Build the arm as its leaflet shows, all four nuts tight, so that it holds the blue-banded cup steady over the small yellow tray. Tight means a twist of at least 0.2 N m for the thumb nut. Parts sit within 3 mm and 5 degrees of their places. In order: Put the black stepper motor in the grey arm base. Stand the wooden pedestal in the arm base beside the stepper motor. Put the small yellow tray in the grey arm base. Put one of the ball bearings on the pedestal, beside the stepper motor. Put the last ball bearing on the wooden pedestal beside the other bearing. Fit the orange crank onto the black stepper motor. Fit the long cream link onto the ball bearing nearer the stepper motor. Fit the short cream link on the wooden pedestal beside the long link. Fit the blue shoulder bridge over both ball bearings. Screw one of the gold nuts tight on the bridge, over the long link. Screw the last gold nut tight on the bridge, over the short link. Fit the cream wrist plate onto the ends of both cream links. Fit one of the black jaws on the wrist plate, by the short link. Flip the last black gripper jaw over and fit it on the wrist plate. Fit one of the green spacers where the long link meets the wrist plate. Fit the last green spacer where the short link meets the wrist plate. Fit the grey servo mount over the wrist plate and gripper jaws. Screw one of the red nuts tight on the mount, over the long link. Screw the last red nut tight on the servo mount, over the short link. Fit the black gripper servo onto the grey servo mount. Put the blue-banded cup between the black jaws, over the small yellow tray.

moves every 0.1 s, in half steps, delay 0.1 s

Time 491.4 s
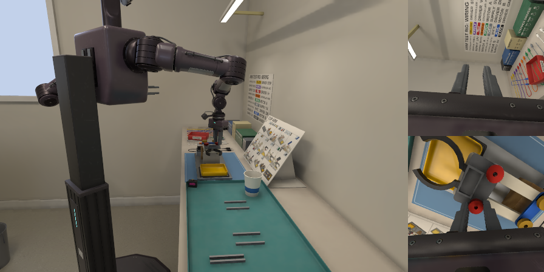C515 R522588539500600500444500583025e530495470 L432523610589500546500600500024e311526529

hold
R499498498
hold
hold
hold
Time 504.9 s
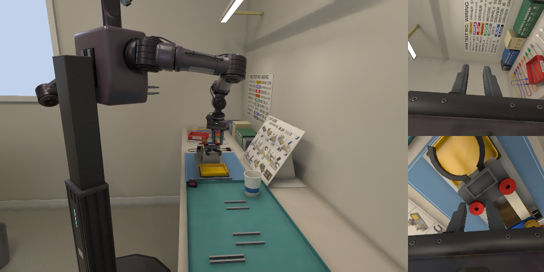C515 R522588539500600500408500539033e530493470 L432523610589500546500600500024e311527529

R500498500500390500500
R502498499500390500500e499482511
R500500497500390500500
R499498498501390502500
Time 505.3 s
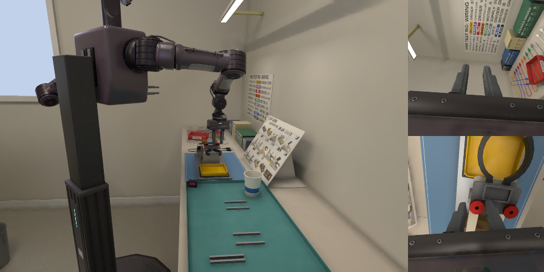C515 R522588539500600500409500458033e530489472 L432523610589500546500600500024e311526529

R497498497500390500500e499478511
R499498498502390499500
R499498498502390499500
R497498497500390500500e499476511
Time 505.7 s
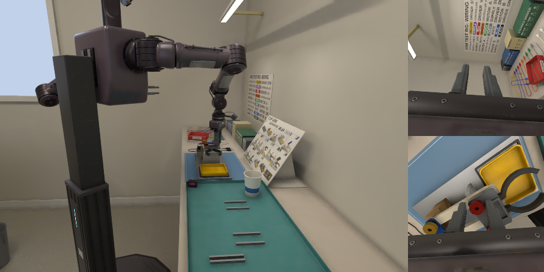C515 R522588539500600500481500402033e530484474 L432523610589500546500600500024e311526529

R500500497500390500500
R500500497500390500500
R499498498500390500500e496474514
R499498498501390502500
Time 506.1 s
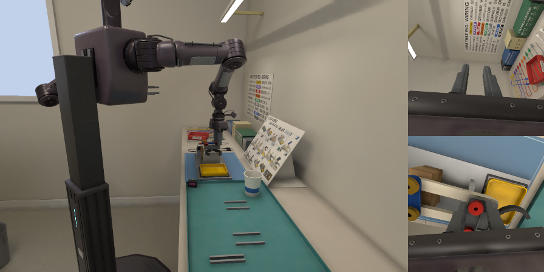C515 R522588539500600500551500414033e529480476 L432523610589500546500600500024e311527529

R500498497501390502500e496488508
R499498496500390500500e498494504
R499498498502398499493e500504503
R499498498502436499500
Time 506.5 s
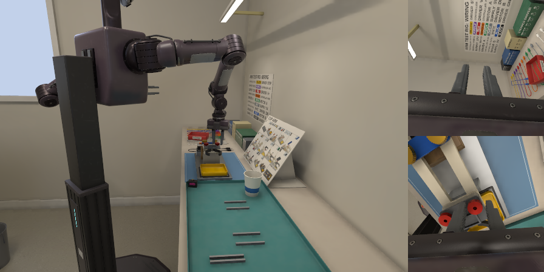C515 R522588539500600500598500480033e529477478 L432523610589500546500600500024e311527529

R499500496500478500500
hold
R499498498500500500493
hold
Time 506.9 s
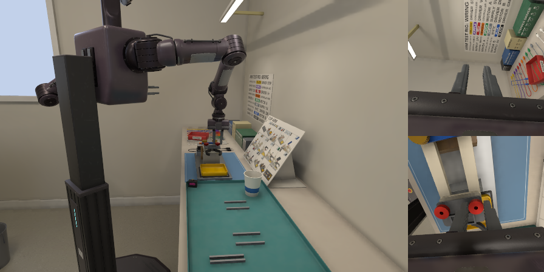C515 R522588539500600500600500499025e529477477 L432523610589500546500600500024e311526529

R499498498500500500493
R499498498500500500504
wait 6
R499498498500548500500
R500498497500594500500
R500500497500610500500
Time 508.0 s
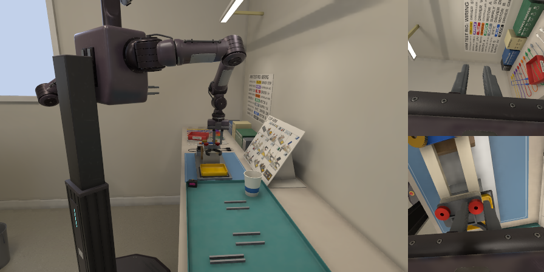C515 R522588539500600500599500485025e529478477 L432523610589500546500600500024e311526529

R500498497500610500500
R500498497500610500500
R500498497500610500500e502520493
R500498497500610500500
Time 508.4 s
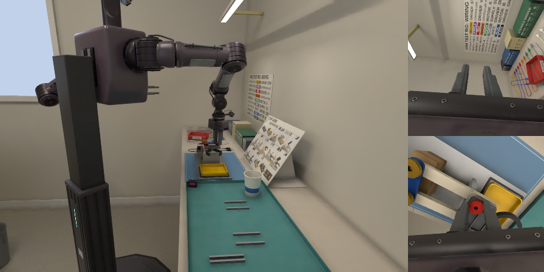C515 R522588539499600500555500417025e530484474 L432523610589500546500600500024e311526529

R499498498500610500500
R499500498500610500500
R499498496500610500500e500514500
R499498496500612500500
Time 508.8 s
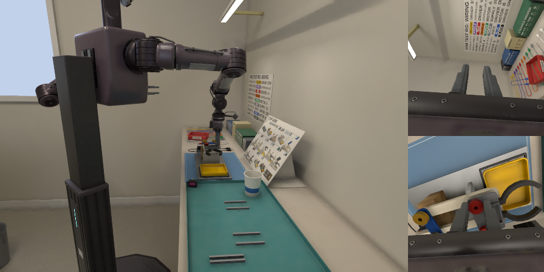C515 R522588539500600500475500403025e530489472 L432523610589500546500600500024e311527529

R497498497500612500500
R497498497500610500500
R500498497498610501500
R500498497498610501500e497514500
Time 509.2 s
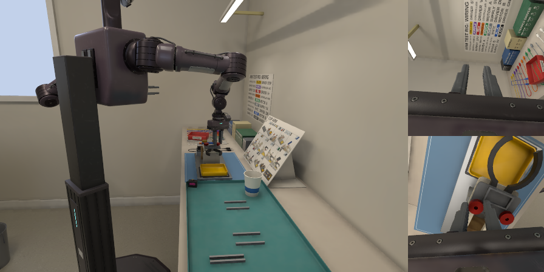C515 R522588539500600500407500463025e530494470 L432523610589500546500600500024e311527529

R499498496500610500500
R497498497500610500500e500498503
R497498497500610500500
R497498497500610500500
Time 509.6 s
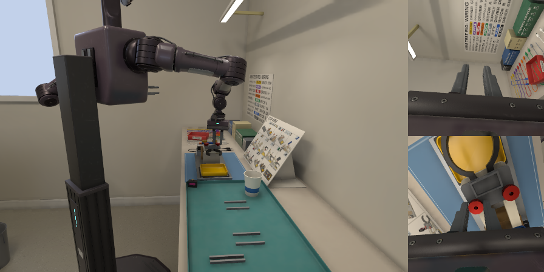C515 R522588539500600500406500535025e530495470 L432523610589500546500600500024e311526529

R497498497500604500510e498510501
R500498497500564500508
R500498497500522500500
hold
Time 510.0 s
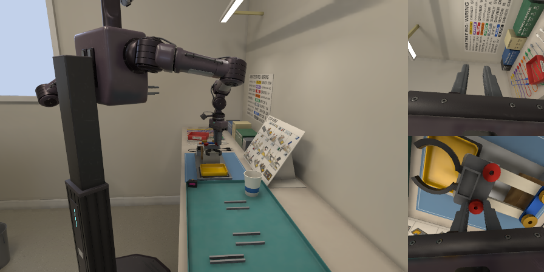C515 R522588539500600500450500587025e530496469 L432523610589500546500600500024e311527529

R499498498
hold
hold
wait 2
R499498498500454500500
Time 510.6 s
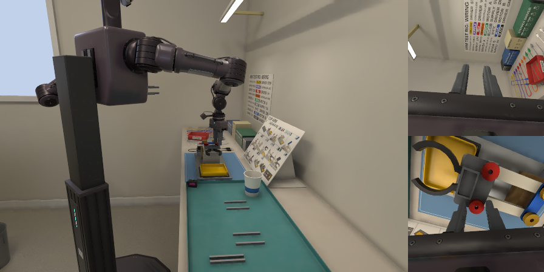C515 R522588539500600500452500588033e530496469 L432523610589500546500600500024e311527529

R499498498500408500500
R499498498500392500500
R499500498500390500500
R499498498501390502500e500482510
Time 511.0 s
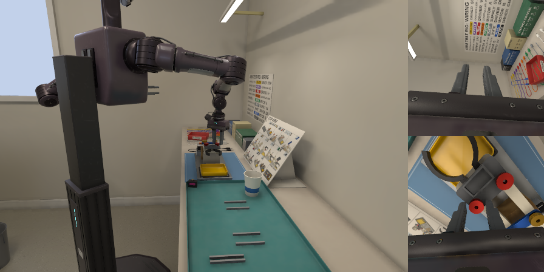C515 R522588539500600500413500550033e530495470 L432523610589500546500600500024e311527529

R499498498500390500500
R499500498502390499500
R499500498500390500500e500478513
R500498497500390500500
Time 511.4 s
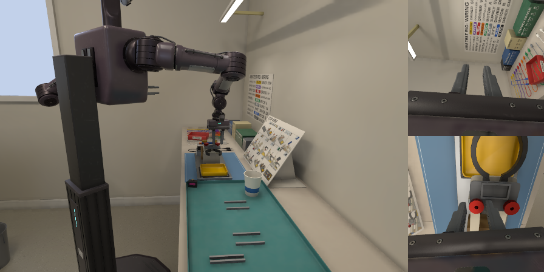C515 R522588539500600500409500459033e530489472 L432523610589500546500600500024e311527529

R500498497500390500500
R499498498500390500500
R499498498501388502500e498476514
R500498497503388500500
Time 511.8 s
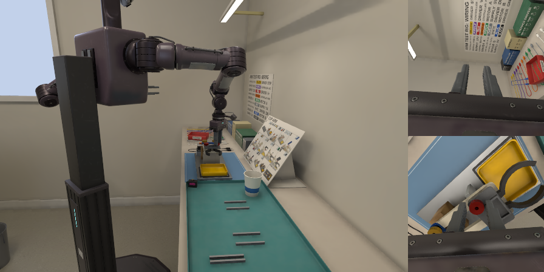C515 R522588539500600500460499408033e530487473 L432523610589500546500600500024e311527529

R497498497502390499500
R497500497500390500500
R500498497500390500500e494478518
R500498500502390499500
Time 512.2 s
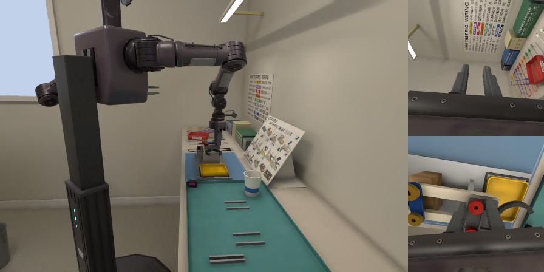C515 R522588539500600500542500409033e530482475 L432523610589500546500600500024e311526529

R499498498502390499500
R497498497500390500500
R500498497500398500493e498492507
R500500497501436502500
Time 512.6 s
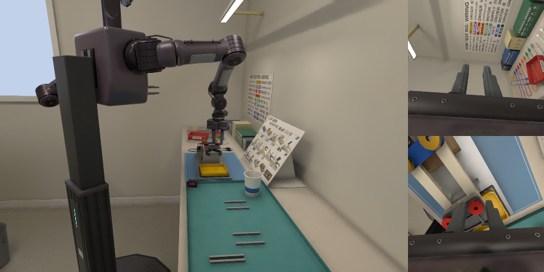C515 R522588539500600500595500470033e529476478 L432523610589500546500600500024e311527529

hold
R497500497500498500500
R499498498500500500493
hold
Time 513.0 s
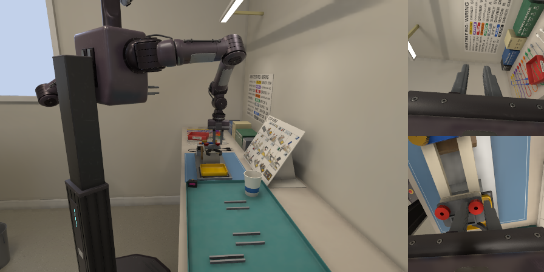C515 R522588539500600500600500498026e529476478 L432523610589500546500600500024e311527529

R499498498500500500493
R499498498500500500504
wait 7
R499496498
hold
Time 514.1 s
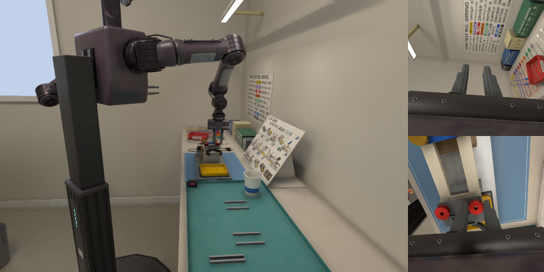C515 R522588539499600500600501498025e529476478 L432523610589500546500600500024e311527529

hold
hold
R499498498500548500500
R499498498500594500500
R500498497500610500500
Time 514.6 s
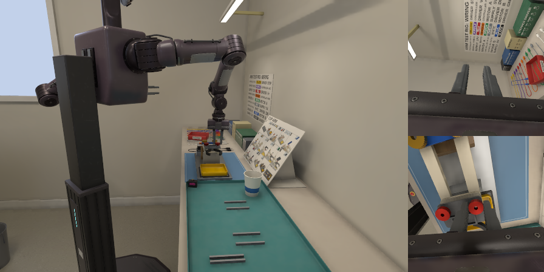C515 R522588539500600500599500484025e529477477 L432523610589500546500600500024e311527529

R500498497500610500500e502518493
R500498497500610500500
R500498497500612500500
R497498497500612500500
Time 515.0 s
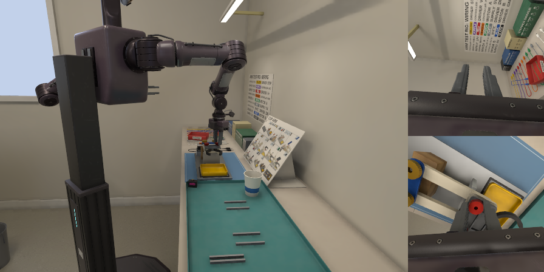C515 R522588539500600500545500411025e530484474 L432523610589500546500600500024e311526529

R497496497500610500500
R499498498500610500500
R500498497500612500500e500516500
R500498497500612500500
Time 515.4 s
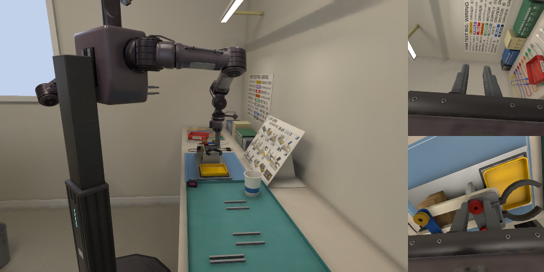C515 R522588539500600500474500403025e530488472 L432523610589500546500600500024e311526529

R500498497498610501500
R500498497500612500500
R500498497500606500500
R499498498500566500504e498506501
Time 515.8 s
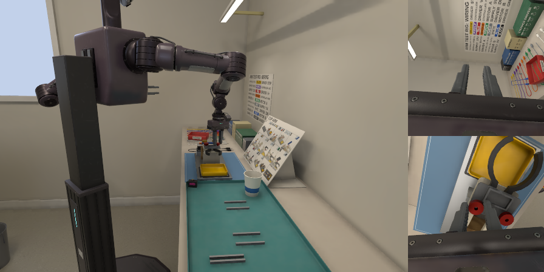C515 R522588539500600500411500455026e530492471 L431523610589500546500600500024e311527529

R499498498500522500500
R500498500500506500504
hold
hold
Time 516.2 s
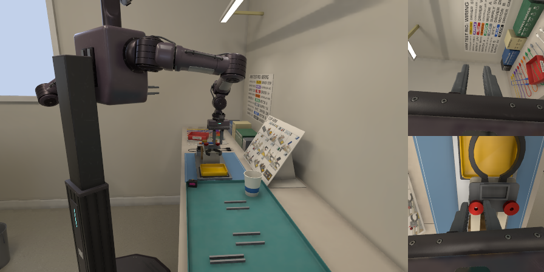C515 R522588539499600500402499482025e530493470 L431523610589500546500600500024e311526529

hold
hold
R499498498502546499500
R497498500502592499500
R499498498500608500500e500504503
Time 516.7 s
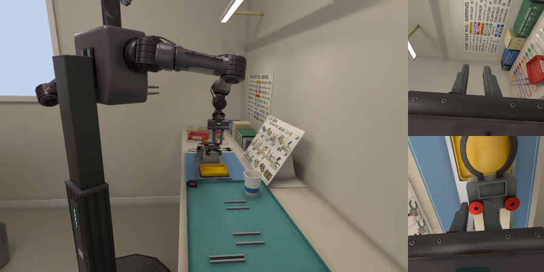C515 R522588539500600500400500506026e530494470 L432523610589500546500600500024e311526529

R499498498498602501500e499496508
R499498498500566500500
R499498498500526500504
R497498497500504500500
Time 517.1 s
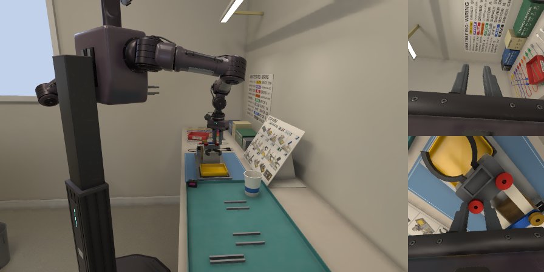C515 R522588539500600500420500560025e530495470 L432523610589500546500600500024e311526529

hold
R497498497500500500504
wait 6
R497498497500502500500
R497498497500504500510
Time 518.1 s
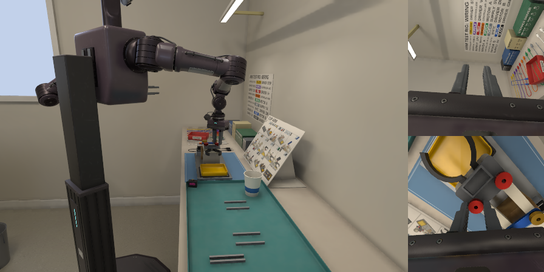C515 R522588539500600500421500561025e530495470 L432523610589500546500600500024e311526529

R499498498500502500508
hold
hold
hold
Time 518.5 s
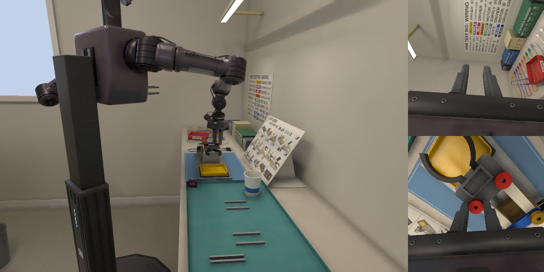C515 R522588539500600500421500562032e530495470 L432523610589500546500600500024e311526529

R500500497
R500500497
hold
hold
R499498498500472500500
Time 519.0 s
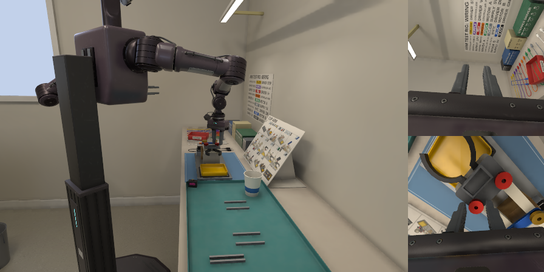C515 R522588539500600500421500562033e530495470 L432523610589500546500600500024e311526529

R499498498500442500500
R499498498500432500500e501486507
R500498497500436500493
R500498497500460500500
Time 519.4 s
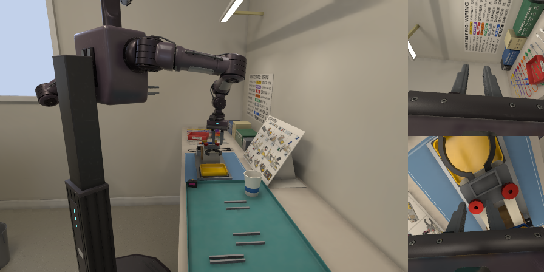C515 R522588539500600500403500526033e530493471 L432523610589500546500600500024e311526529

hold
hold
hold
R499500498502500499493
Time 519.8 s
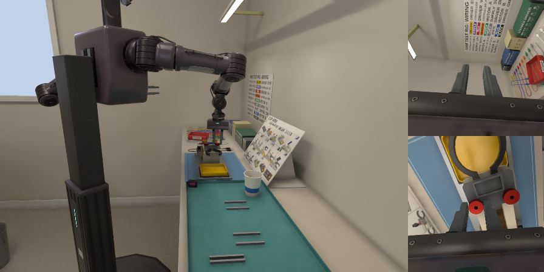C515 R522588539500600499401500515026e530492471 L432523610589500546500600500024e311526529

hold
R499500498500500500493
hold
hold
R499500498500546500500
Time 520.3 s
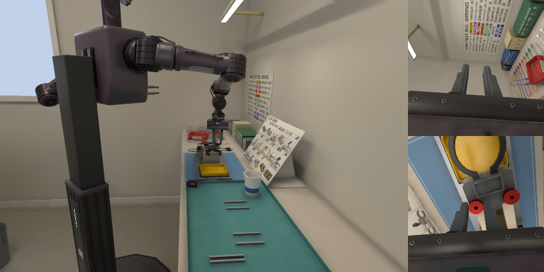C515 R522588539500600500401500514025e530492471 L432523610589500546500600500024e311526529

R499500498500590500500e499512498
R500500497500606500500
R500498497500602500504
R500498497500564500500
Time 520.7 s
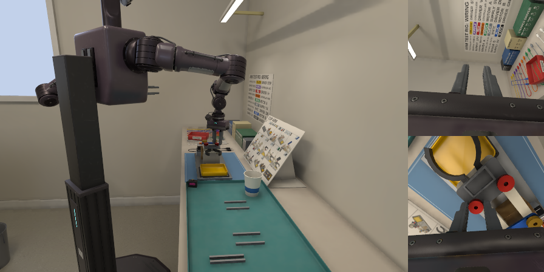C515 R522588539500600500422500562026e530495470 L432523610589500546500600500024e311526529

R499498498500522500500
hold
hold
R500498497500502500504
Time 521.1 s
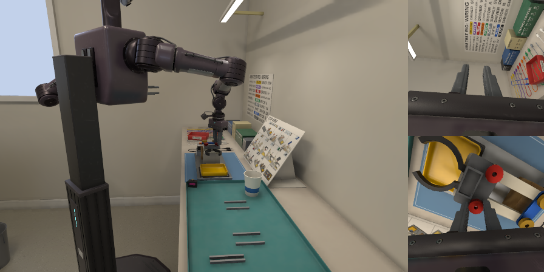C515 R522588539499600499442500582025e530496470 L432523610589500546500600500024e311526529

hold
hold
R500498497502502499500
R500498497502504499510
R500498497500504500508
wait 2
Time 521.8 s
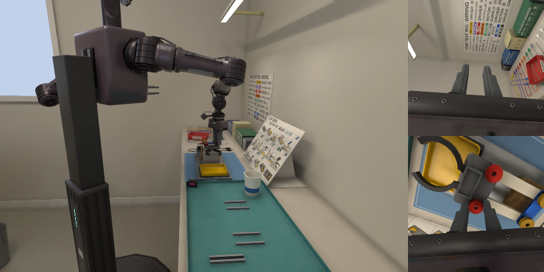C515 R522588539500600500443500582029e530496470 L431523610589500546500600500024e311526529

hold
hold
hold
hold
R499500498500462500500
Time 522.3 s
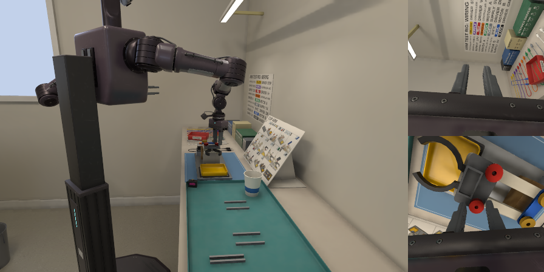C515 R522588539500600500444500583033e530496470 L432523610589500546500600500024e311526529

R499500498500422500500e501486507
R499498498503410500500
R499498498501408502500
R499500498500408500500e500484510
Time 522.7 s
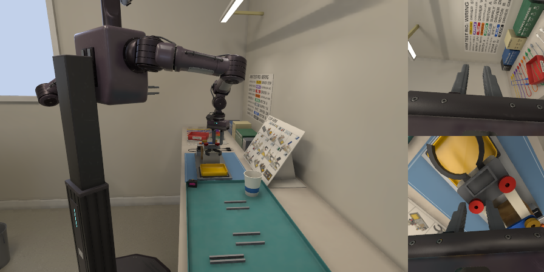C515 R522588539499600500406499533033e530494470 L432523610589500546500600500024e311526529

R499498498502416499493
R497498497500448500500
R500498497500482500500
hold
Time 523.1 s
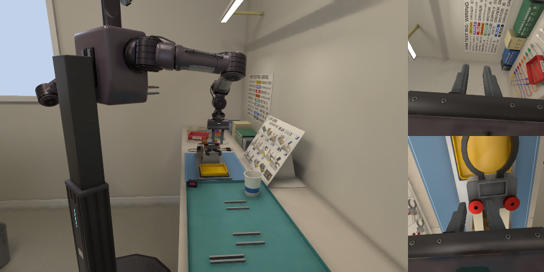C515 R522588539499600500400499493027e530491471 L432523610589500546500600500024e311526529

R500498497500500500493
hold
R499500498500500500493
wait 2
R499500498500546500500
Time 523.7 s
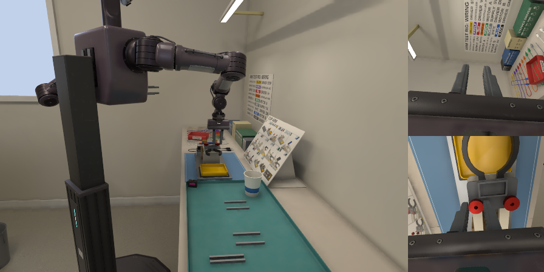C515 R522588539499600500400499493025e530491471 L432523610589500546500600500024e311526529

R499500498500590500500e499514498
R500500497500608500504
R500498497500600500500
R500498497500562500500
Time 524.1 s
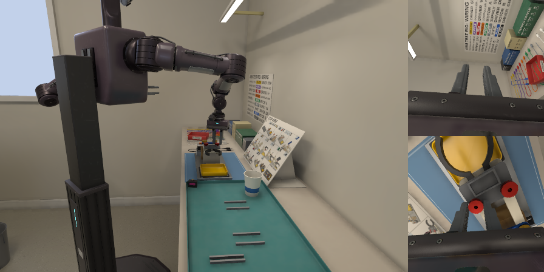C515 R522588539500600500415500552026e530495470 L432523610589500546500600500024e311526529

R500498497500524500500
hold
hold
hold
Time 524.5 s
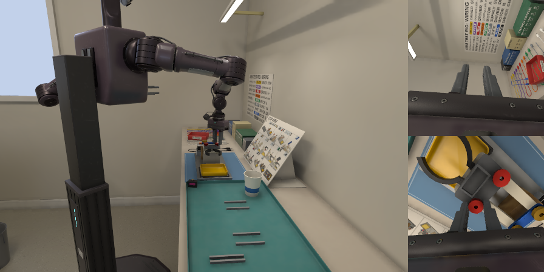C515 R522588539499600500426499567025e530495470 L432523610589500546500600500024e311526529

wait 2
R499500496500504500500
R499500496500504500510
R500500497500502500508
hold
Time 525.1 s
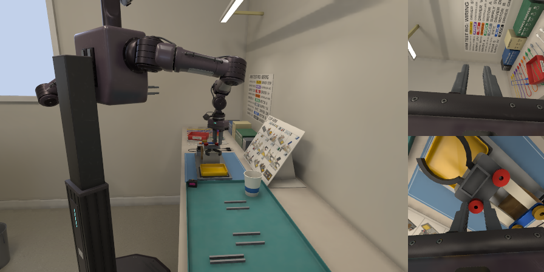C515 R522588539499600500427499568025e530495470 L432523610589500546500600500024e311526529

hold
hold
R499498498
hold
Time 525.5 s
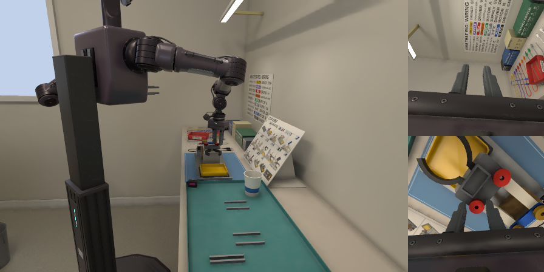C515 R522588539499600500427499568033e530496470 L432523610589500546500600500024e311526529

hold
hold
R499498498500472500500
R499498498500442500500e501488507
R499500498500432500500
